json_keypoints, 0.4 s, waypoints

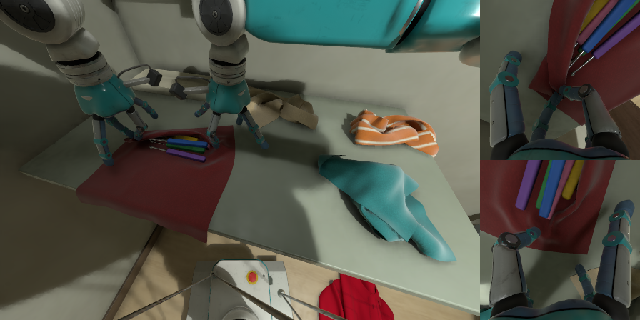R 435 27 799, 2 5 -100, 84 -54 -1, 79, tips 0 -46 123, 92 0 112, 0 47 123, -95 0 110. L 414 236 807, 0 0 -100, -27 -96 0, 0, tips 0 7 121, 75 0 122, 0 -4 119, -76 0 122. Base. Head 0 52. Camera 152 0 1055, 61 0 -79, 0 -100 0
{"right": {"points": [433.5, 21.2, 919.1, 393.4, 54.0, 800.0, 477.3, 0.8, 798.5], "thumb": [0.0, -46.3, 123.1], "index": [92.0, 0.0, 112.2], "middle": [0.0, 46.5, 123.3], "ring": [-94.5, 0.0, 110.1]}, "left": {"points": [414.1, 235.4, 926.7, 411.8, 225.9, 806.7, 417.1, 245.2, 806.7], "thumb": [0.0, 7.4, 120.6], "index": [75.2, 0.0, 121.7], "middle": [0.0, -4.0, 119.2], "ring": [-75.7, 0.0, 121.8]}, "base": [0.0, 0.0, 0.000], "head": [0.000, 0.908]}

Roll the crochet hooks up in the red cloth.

{"right": {"points": [431.8, 30.5, 911.5, 387.3, 55.1, 792.1, 480.4, 22.1, 791.4], "thumb": [0.0, -46.5, 123.1], "index": [95.8, 0.0, 108.3], "middle": [0.0, 46.2, 123.3], "ring": [-96.9, 0.0, 107.9]}, "left": {"points": [414.1, 235.5, 926.6, 411.7, 226.1, 806.6, 417.0, 245.3, 806.6], "thumb": [0.0, -13.8, 103.3], "index": [74.8, 0.0, 121.8], "middle": [0.0, 24.4, 91.4], "ring": [-75.6, 0.0, 121.9]}, "head": [-0.002, 0.908]}
